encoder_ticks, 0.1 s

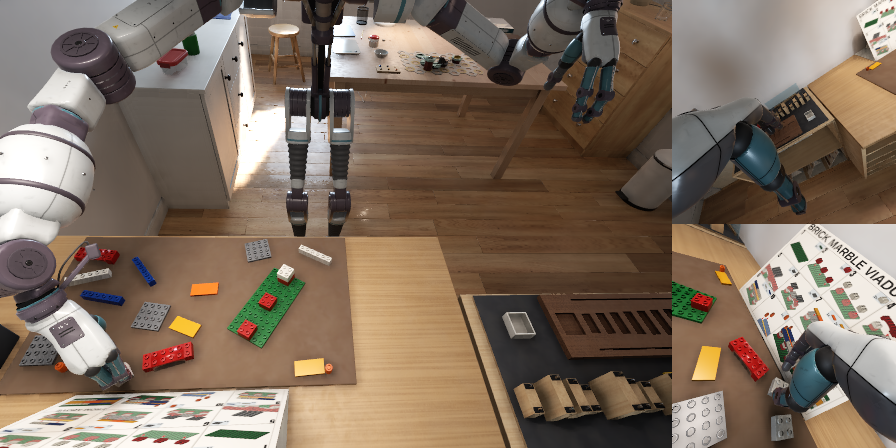R joints 86 41 -88 44 118 -46 -52, 896 -423 66, -1 1 -100, 78 63 0, 20, tips 21 30 153, 23 86 155, 9 54 93. L joints 8 59 44 127 70 -100 14, 455 544 411, 0 0 -100, -100 0 0, 119, tips 21 13 152, 30 -130 154, 6 -130 154. Torso joints 532. Base. Camera 1140 -51 748, -66 9 -74, 6 100 6
3026,2514,1048,2543,3394,1527,1452,20,21,30,153,23,86,155,9,54,93,2142,2723,2553,3493,2849,909,2203,119,21,13,152,30,-130,154,6,-130,154,532,0,0,2048

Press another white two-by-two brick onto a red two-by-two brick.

3018,2505,1055,2522,3391,1535,1440,20,22,30,153,22,86,155,8,54,92,2142,2722,2554,3494,2850,908,2203,119,21,13,152,30,-130,154,6,-130,154,532,0,0,2048
